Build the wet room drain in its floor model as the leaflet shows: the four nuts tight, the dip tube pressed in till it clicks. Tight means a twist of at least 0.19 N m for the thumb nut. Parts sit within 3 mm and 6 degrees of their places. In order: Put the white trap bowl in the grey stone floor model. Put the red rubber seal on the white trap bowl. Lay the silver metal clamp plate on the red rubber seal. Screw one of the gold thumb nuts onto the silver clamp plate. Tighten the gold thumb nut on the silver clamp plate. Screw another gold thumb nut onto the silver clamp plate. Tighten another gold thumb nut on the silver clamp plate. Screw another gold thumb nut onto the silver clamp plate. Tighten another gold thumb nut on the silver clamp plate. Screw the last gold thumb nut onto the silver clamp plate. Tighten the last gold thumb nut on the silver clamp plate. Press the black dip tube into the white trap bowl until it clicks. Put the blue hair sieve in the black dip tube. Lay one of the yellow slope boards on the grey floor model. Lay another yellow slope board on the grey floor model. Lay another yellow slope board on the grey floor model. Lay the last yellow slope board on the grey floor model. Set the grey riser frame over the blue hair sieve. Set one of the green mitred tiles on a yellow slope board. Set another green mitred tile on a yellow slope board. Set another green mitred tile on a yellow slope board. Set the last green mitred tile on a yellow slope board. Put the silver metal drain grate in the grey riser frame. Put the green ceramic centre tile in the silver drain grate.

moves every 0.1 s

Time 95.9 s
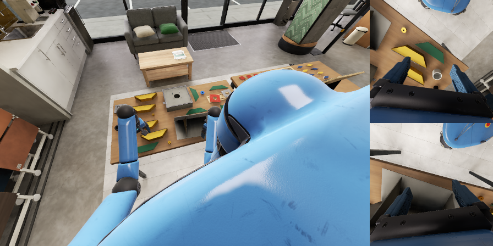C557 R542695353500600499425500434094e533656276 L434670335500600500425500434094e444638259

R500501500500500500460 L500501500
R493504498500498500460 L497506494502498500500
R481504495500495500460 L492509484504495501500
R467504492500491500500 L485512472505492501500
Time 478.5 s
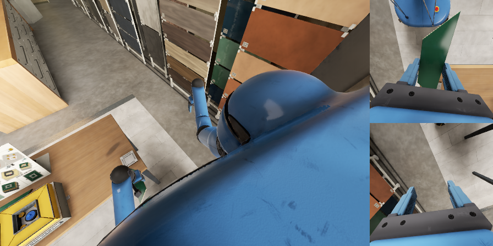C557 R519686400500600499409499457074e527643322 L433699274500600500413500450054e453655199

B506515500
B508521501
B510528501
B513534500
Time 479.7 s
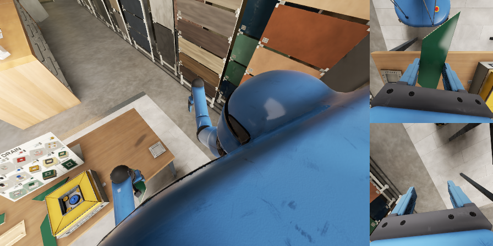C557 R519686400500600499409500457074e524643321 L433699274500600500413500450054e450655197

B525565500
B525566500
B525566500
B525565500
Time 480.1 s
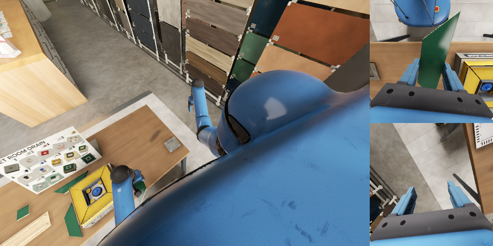C557 R519686400500600499409500457074e528643322 L433699274500600500413500450054e454655198

B524564500
B523563499
B523560499
B522557500
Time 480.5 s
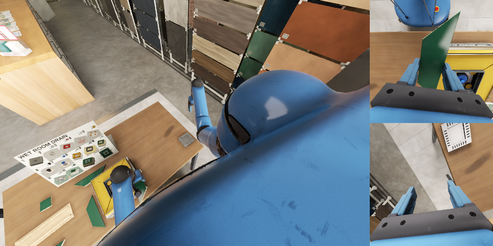C557 R520685400500600499409500457074e528643323 L433699275500600500413500450054e454655199

B520554500
B519550500
B517545500
B515540500
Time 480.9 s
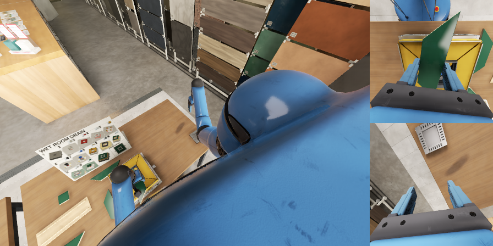C557 R520685400500600499409500457074e529643322 L433699275500600500413500450054e454655199

B513534500
B511529500
B509523500
B507517500
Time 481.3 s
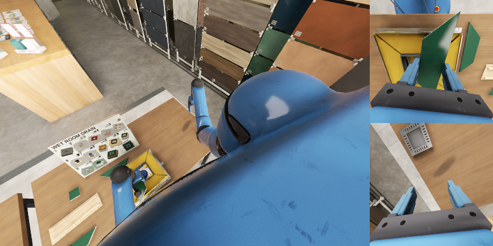C557 R520685400500600499409500457074e529643323 L433699275500600500413500450054e454655199

B504511500
hold
hold
hold
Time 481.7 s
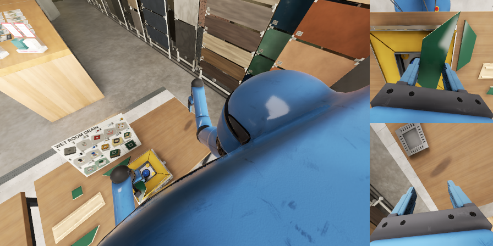C557 R520685400500600499409500457074e528643323 L433699275500600500413500450054e454655199

hold
hold
hold
R499500499 L501502499500492500500
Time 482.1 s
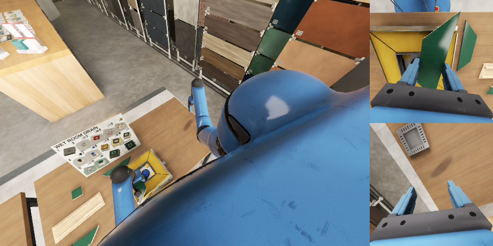C557 R519686400500600499409500457074e528643322 L433699274500600500413500450054e453655199

L505504500500483500500
R501503500 L509507500500475500500
L512508500500469500500
L512509499500466500500
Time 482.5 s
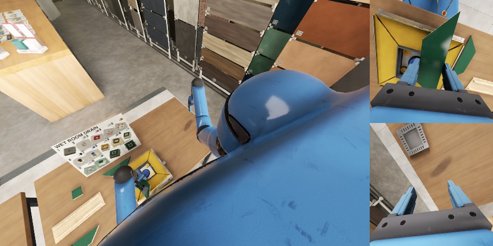C557 R519685400500600499409500457074e528643322 L436700275500600500437500422054e453655198

L511509499500465500500
L510509499500465500500
L510509499500465500500
L511508500500465500500
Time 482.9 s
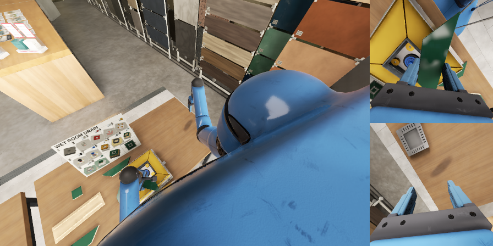C557 R519685400500600499409500457074e528643322 L441703274500600499480499402054e453655196

L512508500501465500500
L511509500501465500500
L511509499500466499500
L510508499500470499500
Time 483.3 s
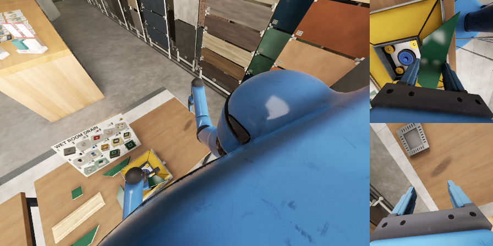C557 R519685400500600499409500457074e528643322 L446706274500600500539500408054e452655195

L508507499500475500500
L505506500500482500500
L503505500500488500500
L502504500
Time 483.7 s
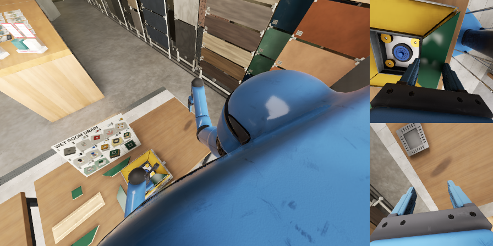C557 R519685400500600499409500457074e528643322 L449707274500600500564500423054e452655194

L501504500500499500500
hold
hold
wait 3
L501504499
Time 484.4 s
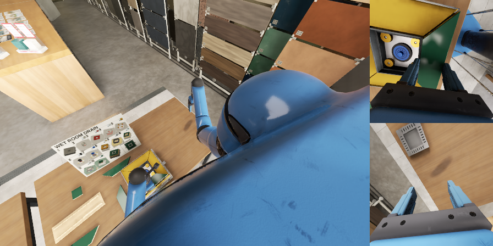C557 R519685400500600499409500457074e528643322 L449707274500600500565500424054e452655194

hold
hold
hold
L500504501500499500500
hold
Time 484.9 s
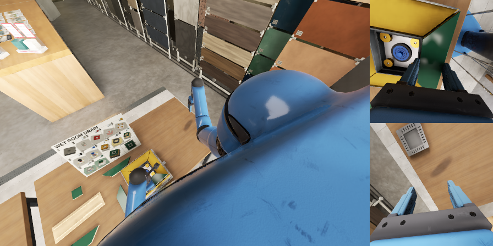C557 R519685400500600499409500457074e528643322 L449708274500600500566500425054e452655194

L501504501
hold
hold
hold
L500505499501500501500
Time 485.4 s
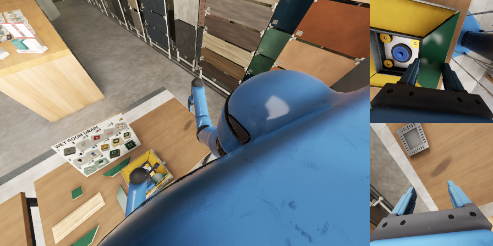C557 R519685400500600499409500457074e528643322 L449708274500600500566500425054e452655194

L500508499502500502500
L500509499503500503500
L500508500503500503500
L500506500
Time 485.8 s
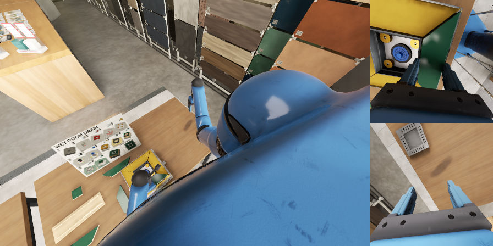C557 R519685400500600499409500457074e528643322 L449710274496600504566505425054e452655192

hold
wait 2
L500504500500500500515
L500504500500500500512
hold
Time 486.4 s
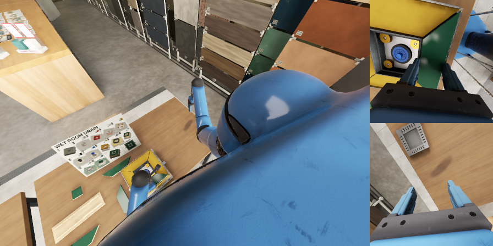C557 R519685400500600499409500457074e528643322 L449710274497600504565505425054e452655192

hold
hold
hold
L501501500
L501495499
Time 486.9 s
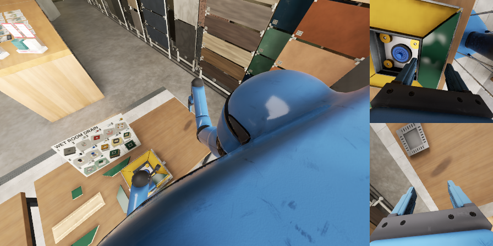C557 R519685400500600499409500457074e528643322 L449710274496600504565505425066e452655192

L496494496500503500500
L489498490499510501500
L480500483498518501506
L471500476498525500500
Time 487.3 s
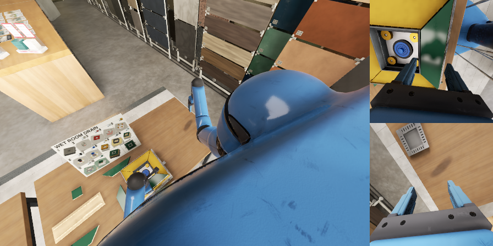C557 R519685400500600499409500457074e528643322 L444707270496600503553505415066e453654188

L465500471498530500500
L463499469498533500500
L462499468498534501500
L461500469499534501500
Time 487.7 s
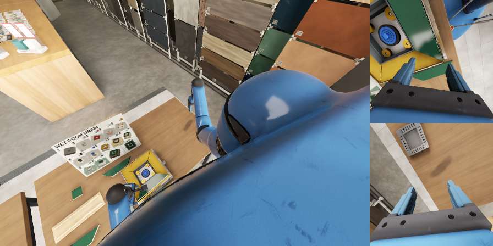C557 R519685400500600499409500457074e528643323 L428705257498600502507502400072e462652183

L463506473498533500500
L466516480498533500500
L469528489499532501500
L473539498499529501500
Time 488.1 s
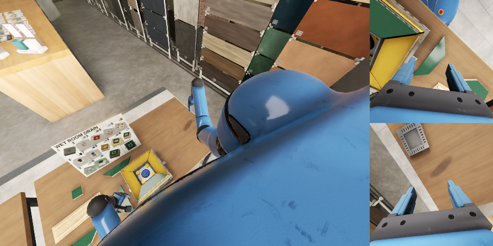C557 R519685400500600499409500457074e528643322 L413710248500600502458501409072e468653188

L477544504498526501500
L482540505499521500500
L487532504500516500500
L491523503500511501500
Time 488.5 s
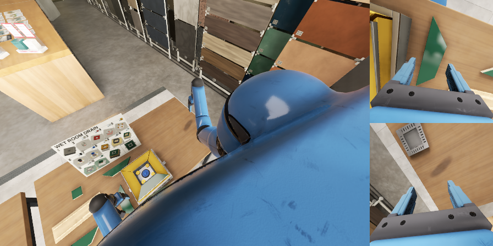C557 R519685400500600499409500457074e528643322 L405726249501600500430501428072e463655195

L495514502500506501500
L498508501
L500505500500501500500
hold
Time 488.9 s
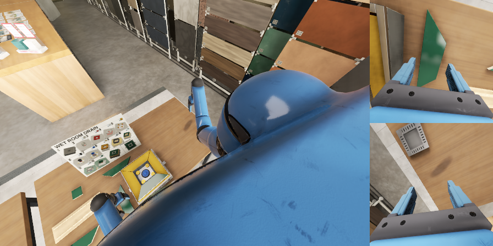C557 R519685400500600499409500457074e528643322 L404728250500600500426500432072e461655197

hold
L500512501
L500520502
L499519501
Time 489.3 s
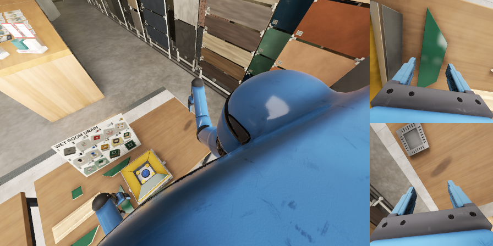C557 R519685400500600499409500457074e528643322 L404732250500600500426500433072e460655197

L499515500
L500510500
hold
hold
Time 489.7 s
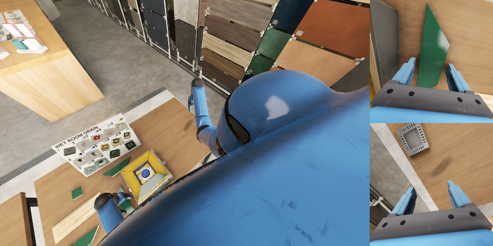C557 R519685400500600499409500457074e528643322 L403735251500600500426500433072e460655198

L501504500499500500460
L501504500499500500460
L500503500500500500460
hold
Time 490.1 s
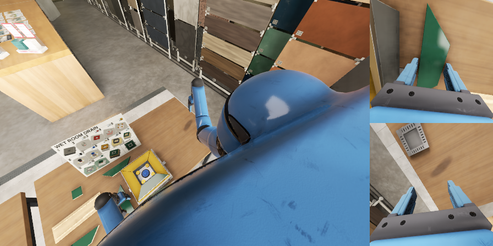C557 R519685400500600499409500457074e528643322 L404735251500600500426500433055e459655198

L500504499500500500460
L500504499500500500490
L500502499500500500490
L500493500500500500490
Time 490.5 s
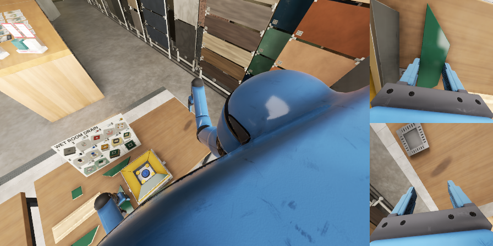C557 R519685400500600499409500457074e528643322 L404734250500600499426500433054e460655198

L500483500
L500483500
L500488501
L500495501
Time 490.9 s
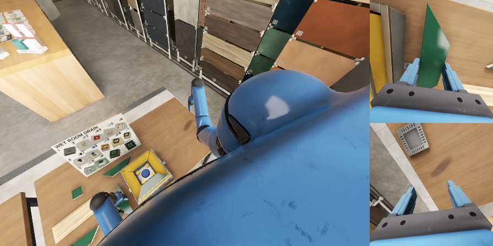C557 R519685400500600499409500457074e528643322 L404727251500600500426500433054e461655197

hold
L500503500
hold
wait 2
L500490500
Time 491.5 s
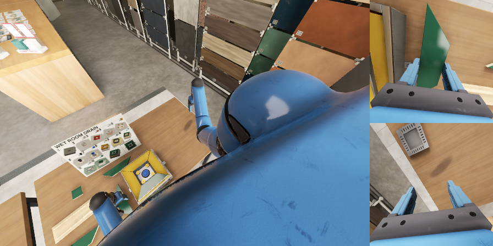C557 R519685400500600499409500457074e528643322 L404726251500600500426500433054e461655197

L500477501
L504468505
L509465510
L518471520
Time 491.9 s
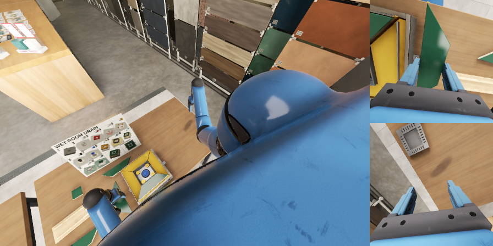C557 R519685400500600499409500457074e528643322 L406710254499600500426499433054e461655196

L526482530
L532493537
L536500541
L538504542501501499500
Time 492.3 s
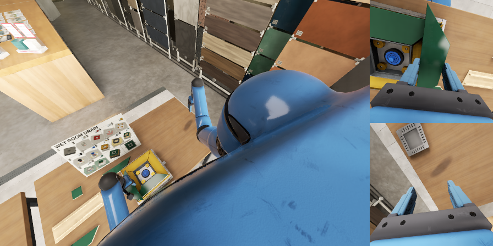C557 R519685400500600499409500457074e528643322 L421706271499600499426499433054e456655198

L538504542
L538504542
L538503542
L538503541
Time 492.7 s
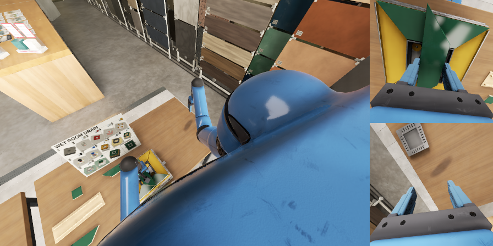C557 R519685400500600499409500457074e528643322 L438706289499600500425499433054e451656209

L536503539500501500500
L530503533
L523503526
L514506517501500499500
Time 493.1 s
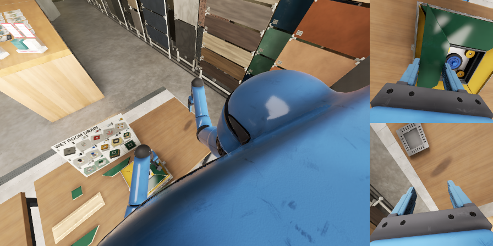C557 R519685400500600499409500457074e528643322 L450706302499600499425499434054e451654221

L508508509
hold
hold
hold
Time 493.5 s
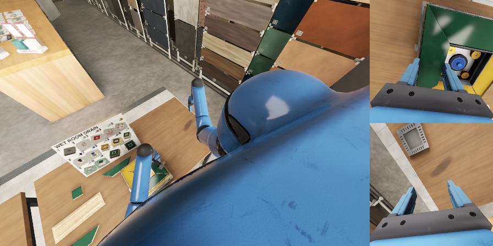C557 R519685400500600499409500457074e528643322 L451707303500600500425500434054e452654224

hold
L501508501499500501500
L501511501498501502500
L500511501498501503500
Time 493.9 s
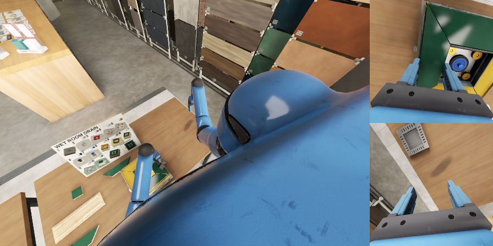C557 R519685400500600499409500457074e528643322 L451709304498600498424497435054e452654224

L500509500498500503500
hold
L500504500
hold
L500504500500500501500
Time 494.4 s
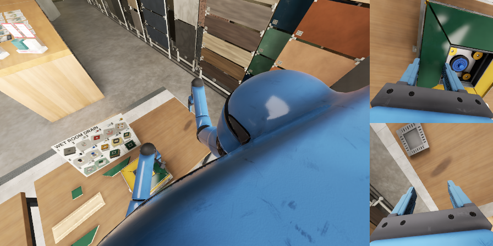C557 R519685400500600499409500457074e528643322 L451710304496600497425495434054e452653226

hold
hold
L500505500500500500514
L500505500500500500512
hold
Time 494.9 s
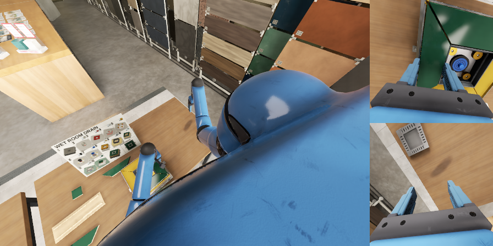C557 R519685400500600499409500457074e528643322 L451710304496600496425494435054e452653226

hold
L500503500
L500498500
L499494500
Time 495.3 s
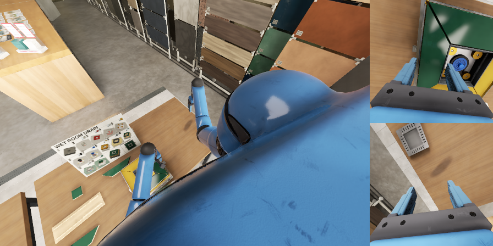C557 R519685400500600499409500457074e528643322 L451710304496600496425494435066e452653226

L495494499500497500500
L489496499500493500506
L478500499501487500500
L468502500501480500500
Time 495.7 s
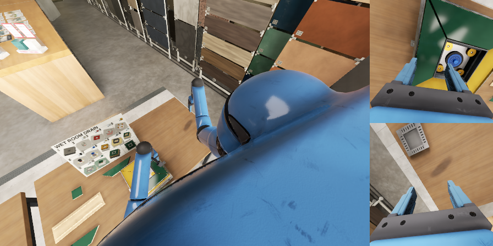C557 R519685400500600499409500457074e528643322 L447706304496600496430494429066e451653226

L457504499501474500500
L449504498502470501500
L445504498502467501500
L445504499502467500500
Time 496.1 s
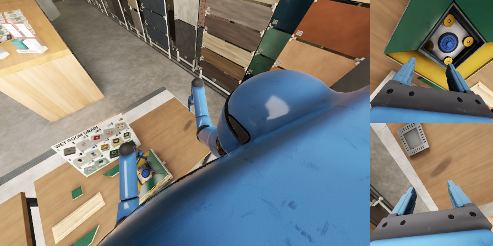C557 R519685400500600499409500457074e528643322 L427706303497600497465496406072e446653227

L445503499502467500500
L445502498501467500500
L446502499501467500500
L447503499501468501500
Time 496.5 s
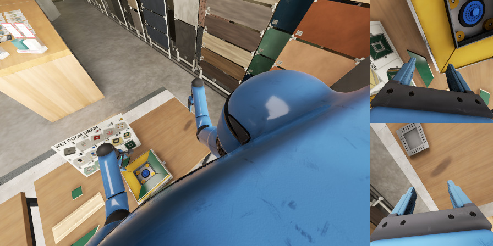C557 R519685400500600499409500457074e528643322 L400706302500600498522499402072e437650232

L451507499501471501500
L458513498501475500500
L469525499501481500500
L480536499500487500500
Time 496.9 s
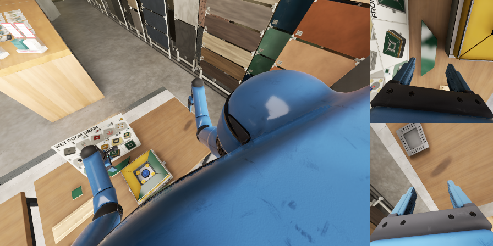C557 R519685400500600499409500457074e528643322 L381711302500600500557499418072e428647238

L490541499500493500500
L496540500
L500532500
L501521501
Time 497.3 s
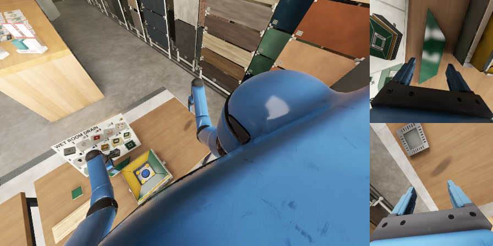C557 R519685400500600499409500457074e528643322 L378726301501600499563499422072e424644241

L501512500
hold
hold
L500504500
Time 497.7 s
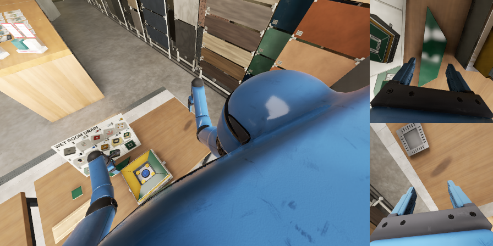C557 R519685400500600499409500457074e528643322 L378728302500600499562499422072e424643242

hold
L501505500
L502512501500499501500
L503519501
L501519501
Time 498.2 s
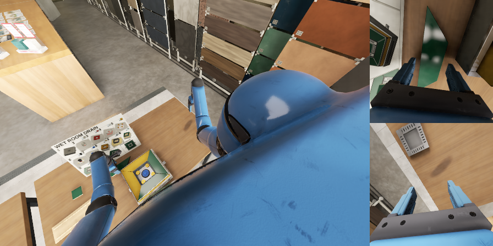C557 R519685400500600499409500457074e528643322 L379731302500600499563500422072e423642243

L501516500
L500510500
hold
hold
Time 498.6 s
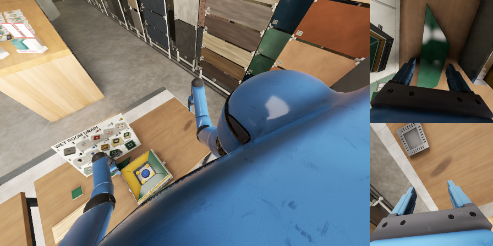C557 R519685400500600499409500457074e528643322 L379735302500600499563500422072e422641245

L501503499500499500460
L501503499500499500460
L500504500500500500460
L500504500500500500460
